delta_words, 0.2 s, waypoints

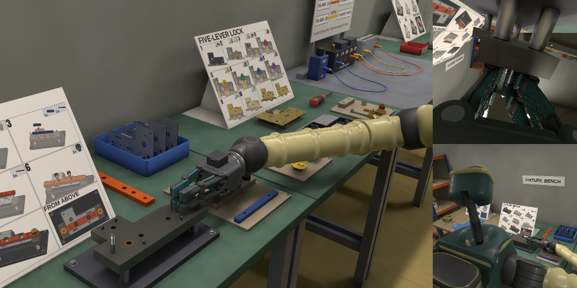R -39 496 813, -60 5 -80, 80 -1 -61, 13. Camera 594, 2 42 91, 100 -5 0

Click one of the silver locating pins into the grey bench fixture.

R right 0 tipaway 0 open 14
